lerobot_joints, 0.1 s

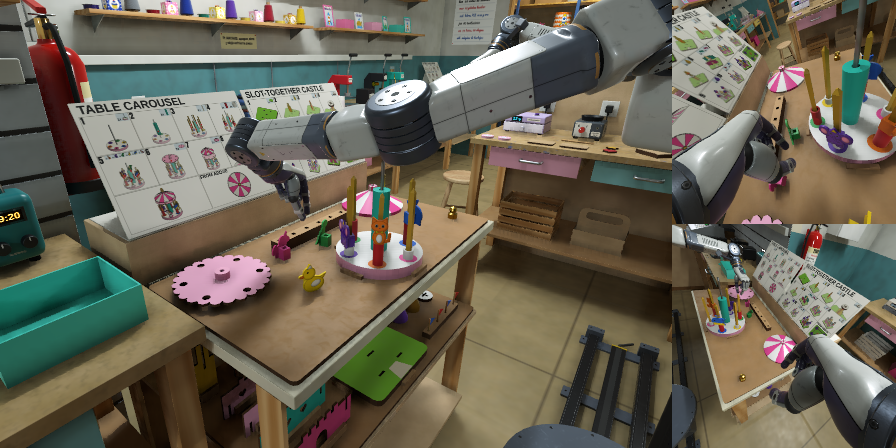R joints 80 29 -59 53 106 -87 -30, 652 -161 363, -33 20 -92, 51 86 1, 21, tips 15 22 124, 15 72 125, 6 43 74, -10 41 66, -21 39 59. L joints 50 53 -43 38 109 -81 -71, 557 497 138, -16 -22 -96, -70 72 -5, 6, tips 15 -31 124, 16 -62 125, 6 -44 73, -10 -41 66, -21 -39 59. Torso joints 806. Base. Camera -210 884 471, 78 -48 -39, -52 -85 0
{"right_j1.pos": 79.9, "right_j2.pos": 29.3, "right_j3.pos": -59.0, "right_j4.pos": 52.6, "right_j5.pos": 106.1, "right_j6.pos": -86.5, "right_j7.pos": -30.2, "right_grip.pos": 22, "right_thumb_x.pos": 15.3, "right_thumb_y.pos": 21.6, "right_thumb_z.pos": 124.2, "right_index_x.pos": 15.4, "right_index_y.pos": 72.1, "right_index_z.pos": 125.3, "right_middle_x.pos": 5.9, "right_middle_y.pos": 43.5, "right_middle_z.pos": 74.0, "right_ring_x.pos": -10.1, "right_ring_y.pos": 40.7, "right_ring_z.pos": 65.9, "right_little_x.pos": -21.1, "right_little_y.pos": 39.0, "right_little_z.pos": 59.3, "left_j1.pos": 49.8, "left_j2.pos": 53.1, "left_j3.pos": -42.7, "left_j4.pos": 38.4, "left_j5.pos": 108.7, "left_j6.pos": -80.7, "left_j7.pos": -70.7, "left_grip.pos": 6, "left_thumb_x.pos": 15.2, "left_thumb_y.pos": -31.4, "left_thumb_z.pos": 124.5, "left_index_x.pos": 15.5, "left_index_y.pos": -61.7, "left_index_z.pos": 125.3, "left_middle_x.pos": 6.1, "left_middle_y.pos": -43.6, "left_middle_z.pos": 73.2, "left_ring_x.pos": -9.9, "left_ring_y.pos": -40.9, "left_ring_z.pos": 65.5, "left_little_x.pos": -21.2, "left_little_y.pos": -39.0, "left_little_z.pos": 59.4, "t1.pos": 806.1, "forward.pos": 0.0, "left.pos": 0.0, "turn_left.pos": 0.0}

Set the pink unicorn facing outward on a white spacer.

{"right_j1.pos": 79.9, "right_j2.pos": 29.3, "right_j3.pos": -59.0, "right_j4.pos": 52.7, "right_j5.pos": 106.1, "right_j6.pos": -86.5, "right_j7.pos": -30.2, "right_grip.pos": 22, "right_thumb_x.pos": 15.2, "right_thumb_y.pos": 21.2, "right_thumb_z.pos": 124.3, "right_index_x.pos": 15.3, "right_index_y.pos": 71.9, "right_index_z.pos": 125.1, "right_middle_x.pos": 5.7, "right_middle_y.pos": 43.9, "right_middle_z.pos": 73.8, "right_ring_x.pos": -10.2, "right_ring_y.pos": 40.8, "right_ring_z.pos": 65.6, "right_little_x.pos": -21.6, "right_little_y.pos": 39.1, "right_little_z.pos": 58.8, "left_j1.pos": 45.9, "left_j2.pos": 55.3, "left_j3.pos": -40.0, "left_j4.pos": 40.5, "left_j5.pos": 109.3, "left_j6.pos": -70.1, "left_j7.pos": -58.4, "left_grip.pos": 6, "left_thumb_x.pos": 15.2, "left_thumb_y.pos": -31.6, "left_thumb_z.pos": 124.5, "left_index_x.pos": 15.4, "left_index_y.pos": -61.6, "left_index_z.pos": 125.2, "left_middle_x.pos": 6.2, "left_middle_y.pos": -43.7, "left_middle_z.pos": 73.5, "left_ring_x.pos": -9.9, "left_ring_y.pos": -40.1, "left_ring_z.pos": 65.5, "left_little_x.pos": -20.9, "left_little_y.pos": -39.0, "left_little_z.pos": 59.4, "t1.pos": 806.1, "forward.pos": 0.0, "left.pos": -0.1, "turn_left.pos": 0.0}
